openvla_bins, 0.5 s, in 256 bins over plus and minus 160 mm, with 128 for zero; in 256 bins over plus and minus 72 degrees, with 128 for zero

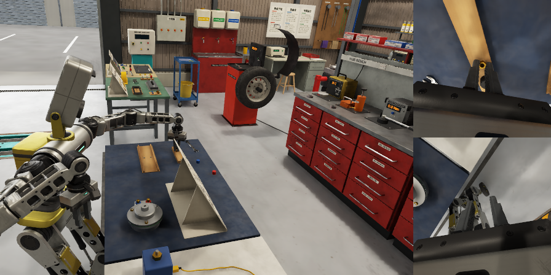R -399 264 950, -6 91 41, -39 35 -85, 29. L -191 75 1881, -7 91 41, -97 -15 17, 12. Base. Camera 886, 6 -91 -41

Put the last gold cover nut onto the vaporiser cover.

128 128 128 128 128 128 68 128 91 102 128 128 128 17 128 128 128
